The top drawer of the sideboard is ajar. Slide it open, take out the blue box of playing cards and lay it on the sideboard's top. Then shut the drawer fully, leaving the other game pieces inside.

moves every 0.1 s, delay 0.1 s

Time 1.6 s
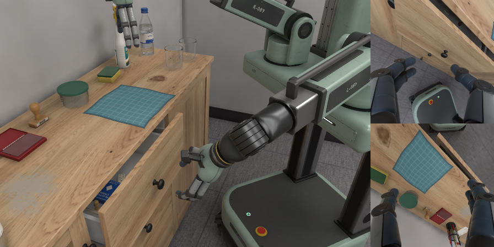C534 R461575489502600501539500408126t500425646i512574647m488574647e479524495 L497645405443574535501458591065t500545646i512462647m488462647e553593397

L492550536509508520500t500498500i500497500m500497500
L493549535509508519500i500497500m500497500
L494542530507507516500
L495532523506505513500
L497520514503503508500t500501500
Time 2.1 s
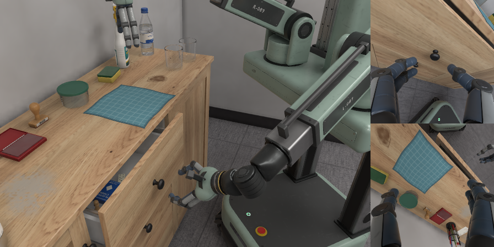C534 R461575489502600501539500408126t500425646i512574647m488574647e479524495 L493665421430550551525450583058t500538645i512463646m488463646e556621402

L499510507502502504500
hold
hold
hold
hold
hold
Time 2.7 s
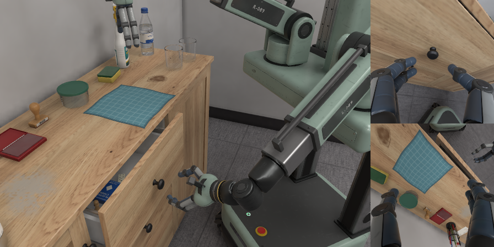C534 R461575489502600501539500408126t500425646i512574647m488574647e479524495 L492670425428543555531449580060t500539645i512462646m488462646e556629403

L500498500
hold
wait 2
L495502504
L490505508
L482510516
